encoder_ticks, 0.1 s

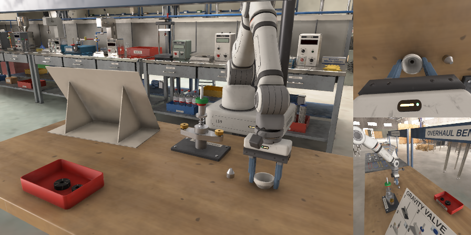R joints -27 43 94 0 44 27, 578 264 16, 0 0 -100, 1 -100 0, 53. Torso joints 505. Base. Camera 1275 421 420, -81 -50 -31, -52 85 -1
1740,2536,3114,2047,2544,2350,53,505,0,0,2048

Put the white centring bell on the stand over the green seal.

1739,2532,3116,2048,2545,2350,50,505,0,0,2048
